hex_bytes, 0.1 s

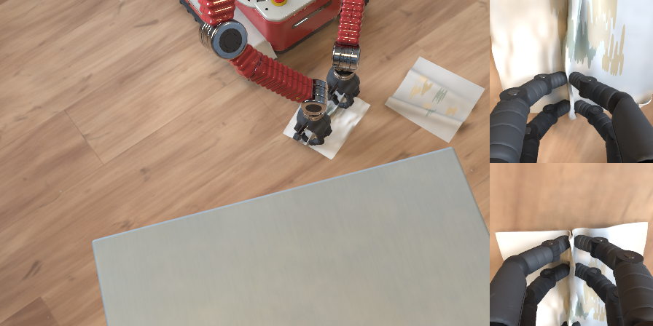R 77 2149 1082, 0 100 0, -81 0 58, 2, tips 18 -7 147, 18 10 147, -18 7 147, -18 -9 147. L 167 2148 1207, 0 100 0, -81 0 59, 0, tips 18 4 148, 18 -12 148, -18 -7 148, -18 11 148. Camera 2164, -5 91 42, 100 6 0

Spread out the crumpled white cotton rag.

800800800800800800FFF8008148038007EF8038007F2802800800800800800800800800800FFF8008008008007C58038007D38038007F37FA
